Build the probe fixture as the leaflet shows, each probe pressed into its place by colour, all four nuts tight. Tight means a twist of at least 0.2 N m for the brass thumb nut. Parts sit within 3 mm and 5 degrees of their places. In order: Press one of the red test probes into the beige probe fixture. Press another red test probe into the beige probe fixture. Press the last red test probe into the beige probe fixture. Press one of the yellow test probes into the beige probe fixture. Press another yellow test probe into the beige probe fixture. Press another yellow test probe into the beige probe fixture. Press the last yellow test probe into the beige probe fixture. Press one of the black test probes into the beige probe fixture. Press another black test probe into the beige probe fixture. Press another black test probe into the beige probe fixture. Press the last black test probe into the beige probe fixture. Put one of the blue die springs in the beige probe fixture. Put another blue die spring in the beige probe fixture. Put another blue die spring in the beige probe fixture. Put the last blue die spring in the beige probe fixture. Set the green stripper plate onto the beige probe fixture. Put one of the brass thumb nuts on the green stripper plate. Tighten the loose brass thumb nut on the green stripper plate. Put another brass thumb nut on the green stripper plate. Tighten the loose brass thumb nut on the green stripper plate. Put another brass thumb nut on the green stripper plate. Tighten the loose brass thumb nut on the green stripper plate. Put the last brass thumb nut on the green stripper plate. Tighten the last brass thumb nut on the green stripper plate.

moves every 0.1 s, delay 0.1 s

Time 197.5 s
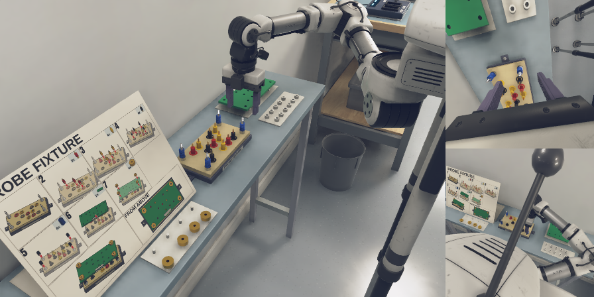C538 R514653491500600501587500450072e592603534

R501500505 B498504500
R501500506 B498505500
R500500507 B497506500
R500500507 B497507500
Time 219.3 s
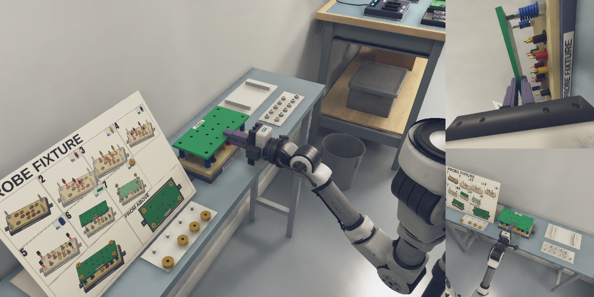C538 R501659468413500550500600501008e611711394

hold
hold
hold
R500501500500500500514
R500501500500500500513
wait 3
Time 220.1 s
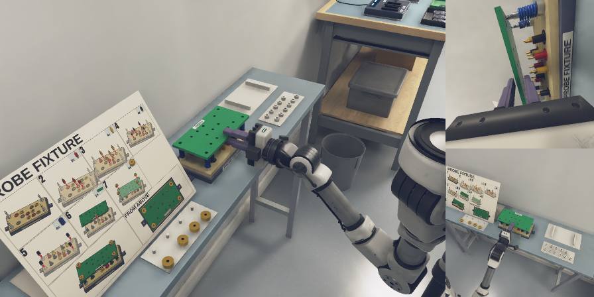C538 R501659468413500550500600501021e611711394

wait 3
R503500498
R507500495499500499500
R513500492
R517500490499500498500
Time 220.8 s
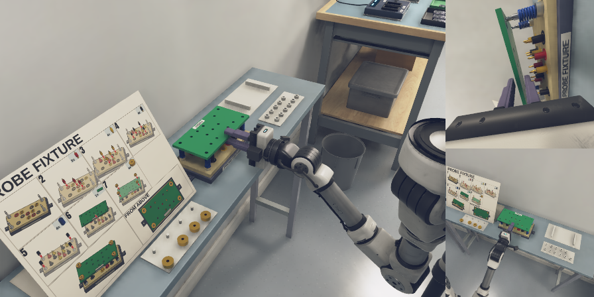C538 R503659466413501550500600500021e615710394

R516499491498500495500e513497499
R511497493495500492500
R506495496493500489500
R503496498492500487500
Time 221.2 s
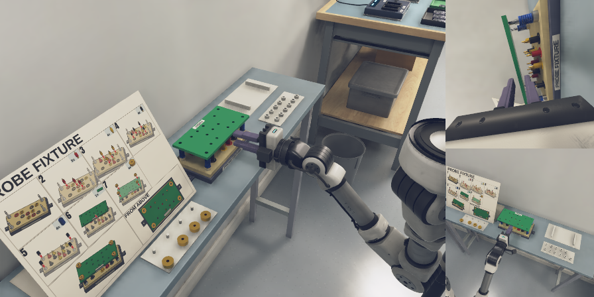C538 R508658463414510550508600495021e615710395

R503498498493500487500e466502516
R502500498493500488500
R503497499494500489540
R503495500493500488540
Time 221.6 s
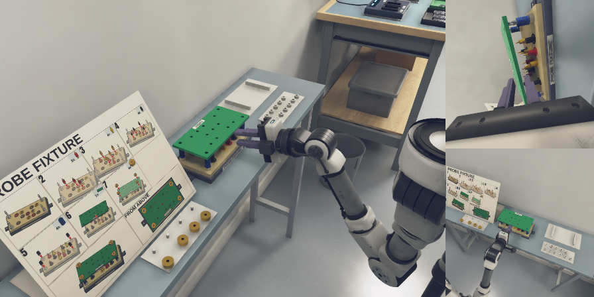C538 R509657462417530548526595485021e608708406

R503494499492500487540
R503495498492500486540
R504496498492500486540
R504497498491500486540
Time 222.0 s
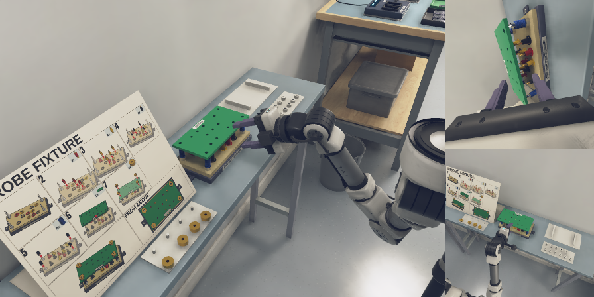C538 R511655462425549544543587476061e611694431

R503496498491500486540
R503496497492500485540e496458542
R503496497492500485527e500453541
R503497497491500485500e501451536
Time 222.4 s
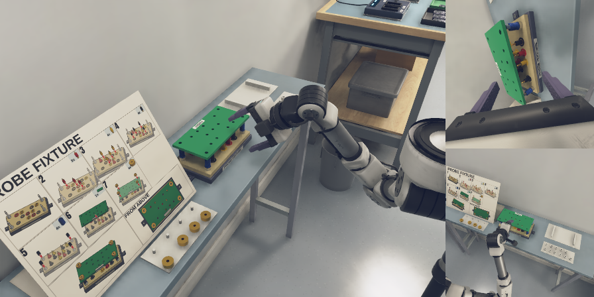C538 R512654461437569537559573466105e610678448

R503497498491500486500e500453531
R504497498491500486500e499453527
R505496498492500486500e498455523
R504495498492500487500e497456518
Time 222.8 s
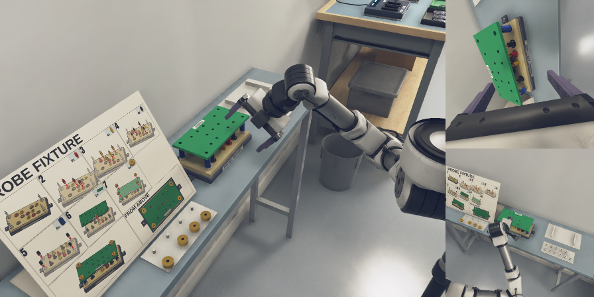C538 R514652460453584528572555458110e609659459

R504495498493500488500e498460514
R504496498494500490500e498467510
R503497499495499492500e499475507
R502498499497499495500e500481505
